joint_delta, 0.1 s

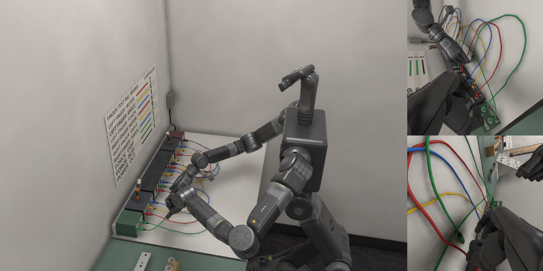R joints 41 15 -55 74 53 -38 -70, 568 16 36, 64 4 -77, -5 100 2, 7, tips 18 31 107, 18 63 108, 6 43 74, -10 40 66, -22 39 59. L joints 42 53 -49 102 69 -52 -70, 519 240 131, 61 16 -78, 0 98 20, 7, tips 17 -31 106, 18 -63 108, 6 -43 74, -10 -40 66, -21 -39 60. Torso joints 364. Base. Camera 70 1401 1296, 20 -83 -53, -97 -23 -1

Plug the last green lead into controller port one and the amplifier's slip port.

R484488501472475528509500t500500500i500500500m500500500r500500500l500500500 L500500500500500500500499t500500500i500500499m500500500l500500500 B500500500
